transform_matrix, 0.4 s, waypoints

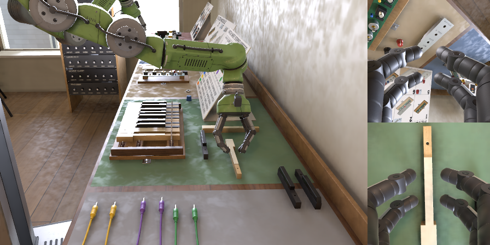R 608 -327 41, -13 -46 -88, -97 26 0, 27, tips 19 -22 147, 18 22 147, -18 22 146, -18 -22 147. L 483 525 238, 32 42 -85, -44 86 26, 15, tips 19 16 146, 18 -16 146, -18 -16 146, -18 15 146. Base. Camera 250 -1051 486, 25 87 -42, 96 -28 0
right matrix: -0.225 -0.966 -0.125 0.608 -0.852 0.258 -0.456 -0.327 0.473 0.004 -0.881 0.041; gripper: 0.027; thumb: 0.019 -0.022 0.147; index: 0.018 0.022 0.147; middle: -0.018 0.022 0.146; ring: -0.018 -0.022 0.147
left matrix: -0.840 -0.441 0.316 0.483 -0.293 0.859 0.420 0.525 -0.457 0.260 -0.851 0.238; gripper: 0.015; thumb: 0.019 0.016 0.146; index: 0.018 -0.016 0.146; middle: -0.018 -0.016 0.146; ring: -0.018 0.015 0.146
base: 0.000 0.000 0.000

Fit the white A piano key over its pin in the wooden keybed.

right matrix: -0.225 -0.967 -0.121 0.607 -0.853 0.256 -0.455 -0.327 0.471 0.001 -0.882 0.027; thumb: 0.019 -0.021 0.147; index: 0.018 0.022 0.146
left thumb: 0.019 0.015 0.146; index: 0.018 -0.015 0.146; middle: -0.018 -0.015 0.147
